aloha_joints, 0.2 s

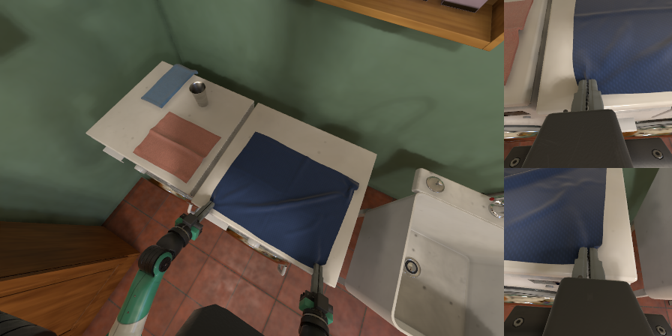R joints 20 -39 129 23 -42 -30, 258 -223 15, 79 0 -62, 0 -100 0, 2. L joints 14 -39 130 17 -42 -22, 260 215 18, 78 0 -62, 0 -100 0, 2. Torso joints 308. Base. Camera 249 27 669, 32 18 -93, 48 -88 0
[0.244, -0.680, 2.273, 0.294, -0.728, -0.377, 0.02, 0.343, -0.680, 2.256, 0.405, -0.741, -0.524, 0.03, 0.308, 0.000, 0.000, 0.000]

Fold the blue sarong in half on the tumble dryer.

[0.242, -0.681, 2.274, 0.293, -0.728, -0.374, 0.00, 0.318, -0.685, 2.294, 0.365, -0.768, -0.471, 0.07, 0.308, 0.000, 0.000, 0.000]
